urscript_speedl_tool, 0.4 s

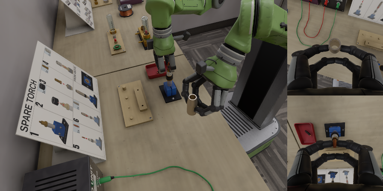R 17 495 555, 0 100 0, 20 0 -98, 5, tips 19 -11 130, 18 10 131, -18 6 129, -18 -6 129. L 87 445 329, -49 83 -27, -48 0 88, 20, tips 18 17 131, 18 -20 131, -18 -5 131, -18 5 131. Base. Camera 640, -9 75 65, 99 12 0

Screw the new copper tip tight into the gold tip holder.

speedl(in_tool([0.019, -0.037, 0.000, 0.00, 0.01, 2.18]), a=5) # right
rq_move(254) # right
set_thumb([0.000, 0.000, 0.000]) # right
set_index([0.000, 0.000, 0.000]) # right
set_middle([0.000, 0.000, 0.000]) # right
set_ring([0.000, 0.000, 0.000]) # right
speedl(in_tool([0.000, 0.000, 0.000, 0.00, 0.00, 0.00]), a=5) # left
rq_move(244) # left
set_thumb([0.000, 0.000, 0.000]) # left
set_index([0.000, 0.000, 0.000]) # left
set_middle([0.000, 0.000, 0.000]) # left
set_ring([0.000, 0.000, 0.000]) # left
set_base([0.000, 0.000, 0.000])
